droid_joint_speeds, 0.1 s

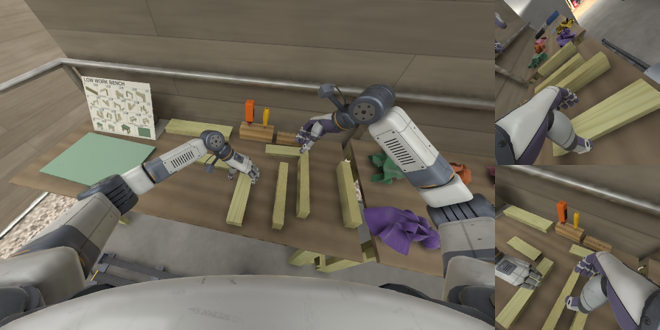R joints 46 48 -34 113 66 -86 62, 527 -184 284, -20 47 -86, 96 -8 -27, 52, tips 15 15 125, 21 81 125, 4 82 125, -12 85 122, -27 87 109. L joints 52 26 -66 83 86 -68 -55, 510 21 93, -1 0 -100, 17 99 0, 80, tips 15 1 124, 21 -94 125, 4 -94 125, -13 -95 121, -27 -94 107. Torso joints 740. Base. Head 0 52. Camera 125 -1 684, 62 0 -79, 0 -100 0

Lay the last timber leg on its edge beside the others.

[0.10, -0.45, 0.02, -0.31, 0.04, -0.05, 0.79, 0.39, 0.000, 0.000, 0.000, 0.000, 0.000, 0.000, 0.000, 0.000, 0.000, 0.000, 0.000, 0.000, 0.000, 0.000, 0.000, -0.06, -0.08, -0.02, -0.16, -0.01, 0.04, -0.20, 0.17, 0.000, 0.000, 0.000, 0.000, 0.000, 0.000, 0.000, 0.000, 0.000, 0.000, 0.000, 0.000, 0.000, 0.000, 0.000, 0.000, 0.000, 0.000, 0.00, 0.00, 0.00]
